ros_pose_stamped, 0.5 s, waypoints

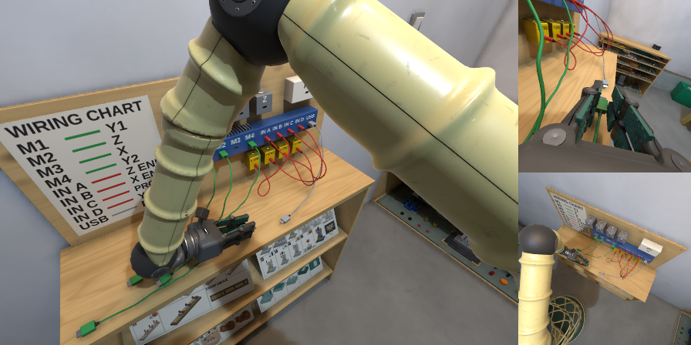R 621 -86 873, 5 -95 -32, -100 -5 1, 19. Camera 278 96 1387, 64 -42 -64, -55 -84 1
pose: {position: {x: 0.6211, y: -0.0856, z: 0.8725}, orientation: {x: 0.589, y: -0.557, z: 0.422, w: 0.405}}
gripper: {position: 0.0188}

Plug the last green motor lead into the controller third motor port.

pose: {position: {x: 0.6555, y: -0.1647, z: 0.9628}, orientation: {x: 0.752, y: -0.375, z: 0.483, w: 0.247}}
gripper: {position: 0.0000}
